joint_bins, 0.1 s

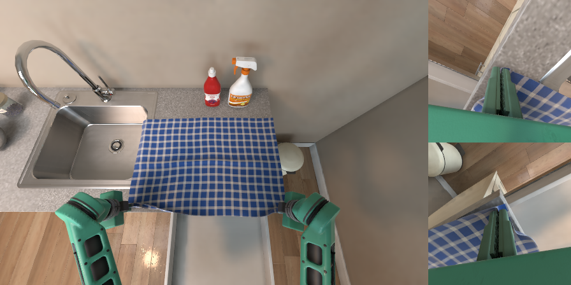R joints 7 -55 39 117 135 126 54, 234 -264 169, 0 0 -100, -97 26 0, 2. L joints 24 -54 46 110 136 126 37, 239 340 166, 1 0 -100, 97 26 1, 3. Torso joints 480. Base. Head 0 69. Camera 256 0 847, 36 0 -93, 0 -100 0

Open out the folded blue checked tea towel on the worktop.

128 127 128 129 128 128 128 99 128 127 128 129 128 128 128 98 128 128 128 128 128 128
